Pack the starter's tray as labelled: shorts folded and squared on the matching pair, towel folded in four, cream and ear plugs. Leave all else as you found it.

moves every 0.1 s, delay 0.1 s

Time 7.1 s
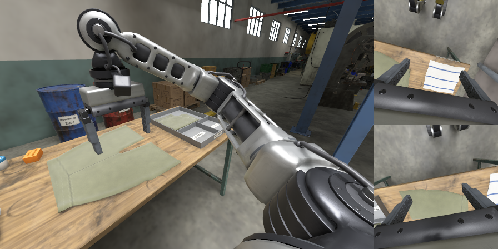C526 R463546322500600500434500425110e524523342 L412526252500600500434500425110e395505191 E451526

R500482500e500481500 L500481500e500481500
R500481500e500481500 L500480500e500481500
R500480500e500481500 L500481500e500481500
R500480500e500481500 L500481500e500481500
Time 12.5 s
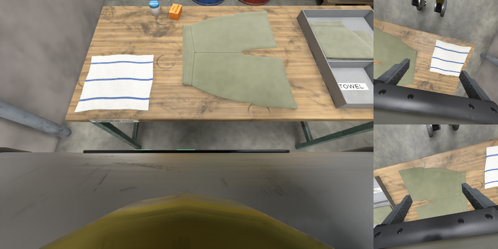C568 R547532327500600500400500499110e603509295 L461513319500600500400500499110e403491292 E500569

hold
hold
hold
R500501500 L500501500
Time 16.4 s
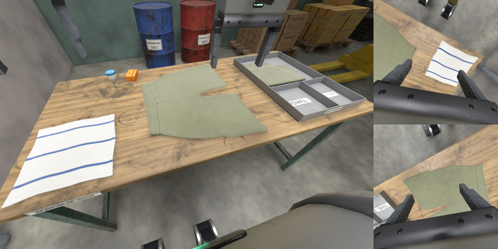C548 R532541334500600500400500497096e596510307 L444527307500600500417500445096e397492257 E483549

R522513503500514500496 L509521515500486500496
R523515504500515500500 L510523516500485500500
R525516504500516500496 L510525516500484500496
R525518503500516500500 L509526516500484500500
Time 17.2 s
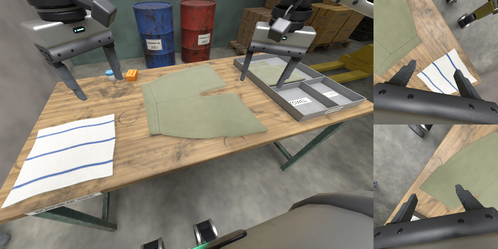C548 R553556337500600500409500542080e611520295 L453550321500600500451499413080e405498269 E483549

R521527506500517500495 L510533515501483500496
R520526506500517500500 L510534514501484500500
R520527506500516500497 L510535514500484500496
R519527506500516500500 L509536513500484500500
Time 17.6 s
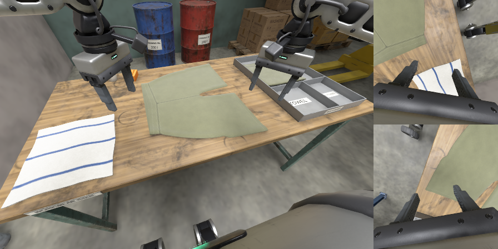C548 R562568339500600500423500564072e615524290 L458564327500600500474500403072e410504276 E483549

R517526506500515500496 L509535513501484500497
R515526505500515500500 L508534512501485499500e512513511
R514528504500514500500 L507533512500486499497
R513530503501513499500 L508533511500487500500
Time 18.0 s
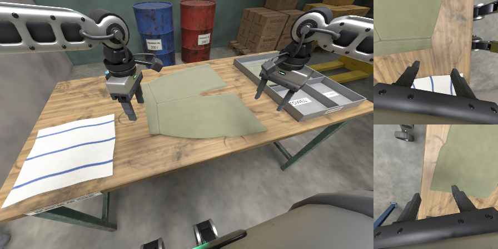C548 R570580342500600500440500580068e617527287 L461580333500600500498500400066e415511281 E483549

R511531502501513500495 L509533510501489500500
R510532503500512500500 L508533509501490500500
R511533503500511500500e500501500 L506533508500490500496
R509532503500510500500 L506531507500490500500
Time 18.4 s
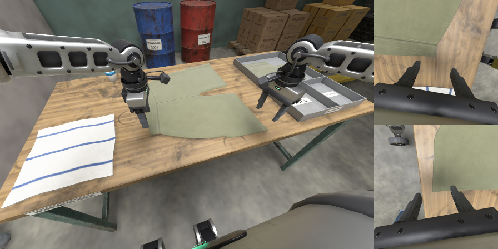C548 R575594343500600500456500590063e617529286 L465594337500600500515500401062e421519285 E483549

R508530502500509500497 L505529506500491500500
R507527501500508500500 L504526505500493500500
R506522501501507500500 L503522505501494500500
R504512500 L502513502501496500500
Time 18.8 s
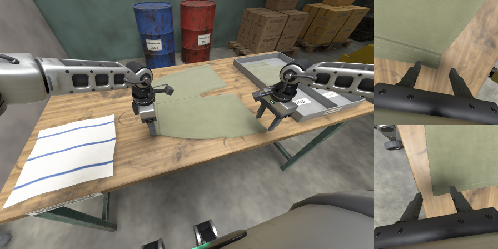C548 R578607344500600500468500595060e617531287 L467607340500600499527499404062e425527287 E483549

L500504501500499500503
R500500500 L500500500500500500500
L501500500500500500495
L500500500
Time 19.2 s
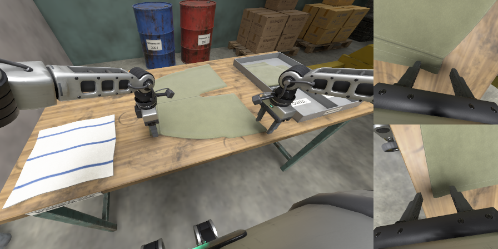C548 R579609344500600500470500595060e617531287 L467610340500600500530500405064e426528287 E483549

hold
hold
hold
R500502500 L500502499
R499505501 L500505499
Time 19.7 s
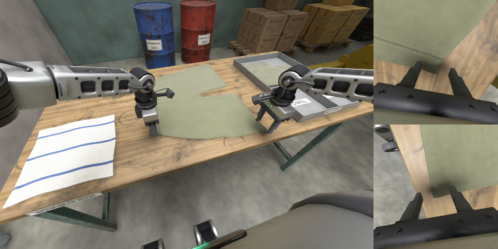C548 R579610344500600500470500595060e617531287 L467610340500600500530500405060e426528287 E483549

R499509501 L500508499
R500510501 L500509499
R500510501 L500510499
R500510500 L500509499
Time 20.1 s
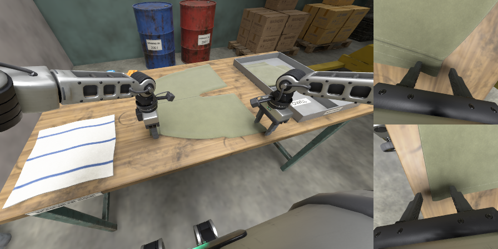C548 R579614344500600500470500595060e616532288 L467614340500600500530500405060e426530288 E483549

R500509501 L500508498
R500506501 L500507498
R499503500
L500502500
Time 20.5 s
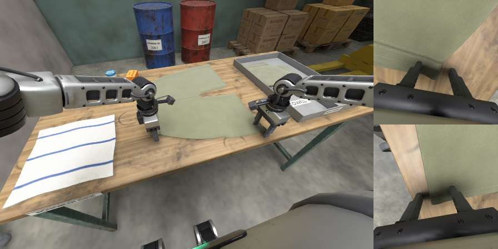C548 R578616344500600500470500595060e615533289 L467616339500600500530500405060e426532288 E483549

R500501500
hold
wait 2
R500501500499500500493 L500502499500500500493
R500502500499500500487 L500502500500500500487
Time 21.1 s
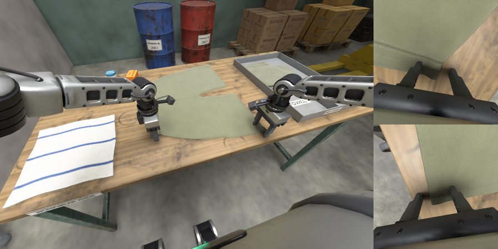C548 R578616345500600500470500595058e615533289 L467616339500600501530501405054e426531288 E483549

hold
R500502499500500500500 L500502499
R500502499500500500493 L500503499499500500493
hold
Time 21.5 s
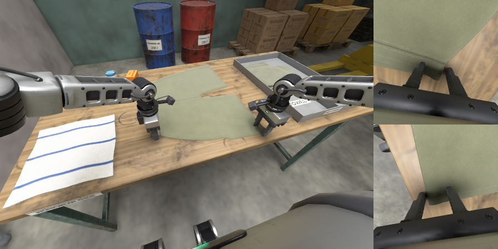C548 R578617345500600501470499595040e615533289 L467616340500600501530501405040e426532288 E483549

hold
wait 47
R500502500499500500490 L500502499499500500490
R500502500499500500490 L500502499499500500490
R501502499 L500503499499500500503
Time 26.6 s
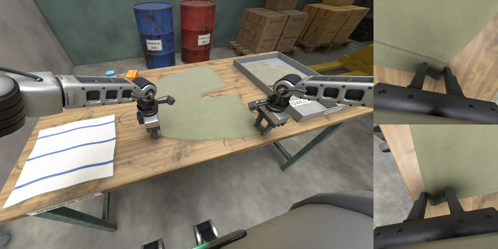C548 R578616345500600501470499595031e615533289 L467616339500600501530501405030e426532288 E483549

R501502499499500499503
R501502499499500499494 L500502499499500500490
R500502500500500500490 L500502499499500500490
L500503500499500500490
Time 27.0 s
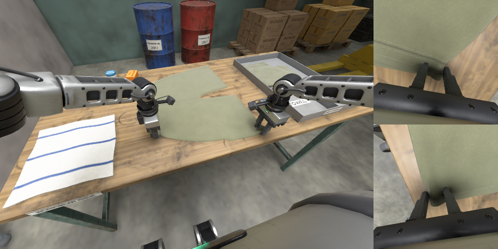C548 R578616345500600500470500595024e615533289 L467616339500600501530501405024e426532288 E483549

R501502499499500500503 L500503500499500500503
hold
hold
hold
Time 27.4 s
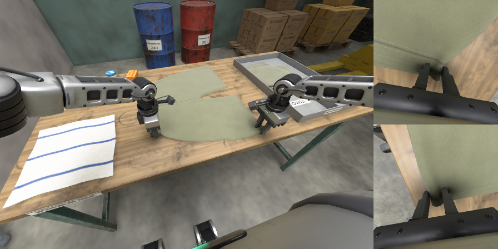C548 R578616345500600500470500595027e615533289 L467616339500600500530500405026e427532288 E483549

R500502500500500499490 L500503499500500500490
R500502500500500499490 L500503499500500500490
L499503499
R501502500500500500503 L499503499499500500503
R501502500500500500494 L499503499499500500495
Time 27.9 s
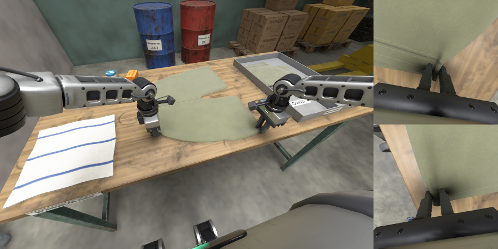C548 R578617345500600500470500595020e615533289 L467616339500600501530501405020e426532288 E483549

R500502500500500500490 L499503500499500500490
hold
L500503499499500500503
R501502499499500500494 L500503499500500500497
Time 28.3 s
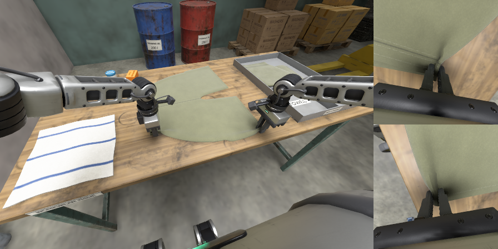C548 R578616345500600501470499595013e615533289 L467616339500600500530500405013e426532288 E483549

hold
L499503500
hold
L499503500499500500500
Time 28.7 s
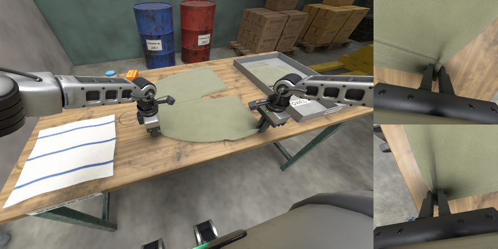C548 R578616345500600500470499595011e615533289 L467616339500600501530501405012e426532288 E483549

R500503500499500499505
hold
R501503500500500500500
hold
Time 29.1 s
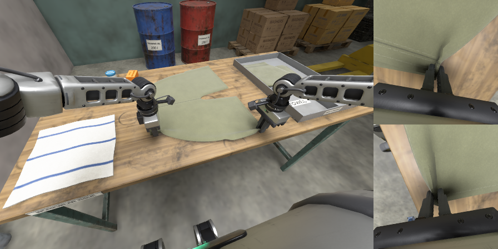C548 R578616345500600500470500595011e615533290 L467616339501600500530500405008e426532288 E483549

R500503500500500500490
hold
hold
hold
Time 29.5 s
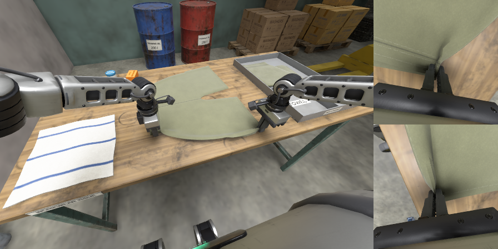C548 R578616345500600501470499595004e615533290 L467616339501600500530500405008e426532288 E483549

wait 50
R502499497 L500499497
R503496494 L501496494
R503491493 L501493492
R503488492 L501491491
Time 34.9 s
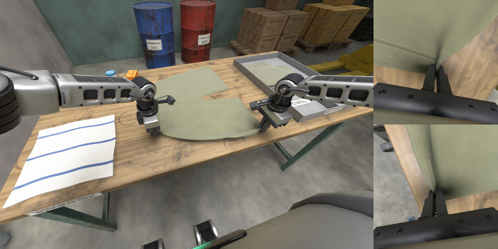C548 R579614342500600500470500595004e617532287 L468614337500600500530500404006e425530287 E483549

R503489490 L502490489
R503490488 L504490488
R505490486 L504493486
R506491485 L504494485
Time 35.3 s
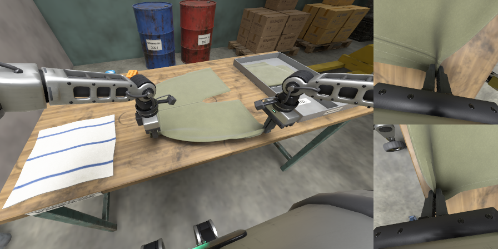C548 R580610337500600500470500595004e620531281 L469611332500600500530500405006e422526286 E483549

R505492484 L505495483
R505492483 L506496482
R506492482e507501481 L505496482
R506493481 L505496482e498491498
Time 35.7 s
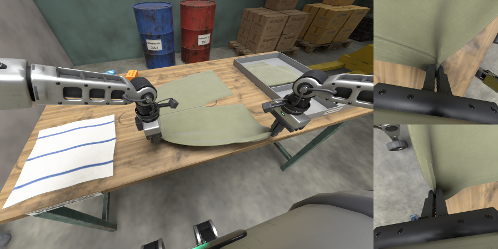C548 R583605330500600501470499595004e623530273 L472608324500600500530500405006e419522285 E483549

R506494481 L506497482
R505495482 L506498482
R505497483e504502482 L506499483e499498500
R505498485 L506499483
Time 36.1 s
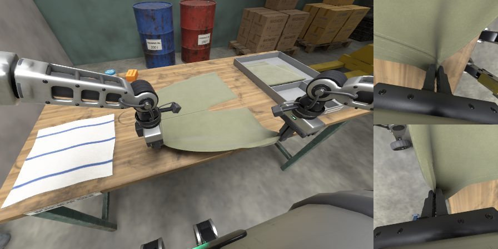C548 R585603322500600500470500595004e625530265 L474607317500600500530500405006e419519284 E483549

R505498487 L505499483
R505499486 L504499485
R504500487 L504499487
R503500489 L503499489e502494500
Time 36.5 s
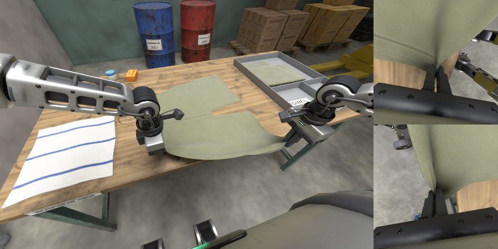C548 R587603316500600500470500595004e626530258 L477607310500600500530500405006e418517284 E483549

R502500494
R501500498 L500500498
hold
hold
hold
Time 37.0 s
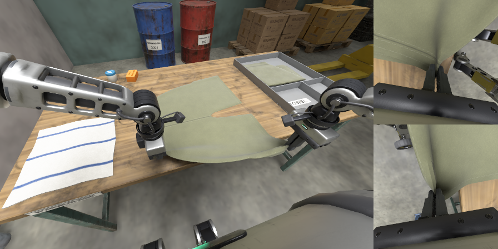C548 R588603314500600500470500595004e627530257 L477607308500600500530500405006e419516284 E483549

hold
R501499497 L501500497
R502498494 L502499493
R503497492 L503498491
R502496491 L503498491
R502496490 L503499490
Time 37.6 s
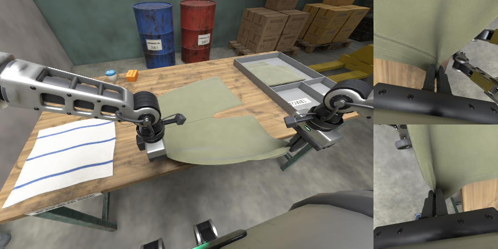C548 R588602312500600500470500595004e627530253 L478606306500600500530500405006e419516284 E483549

R503496490 L504498489
R503495489 L504498488
R503495489e500503486 L503498487
R503494490 L503498487
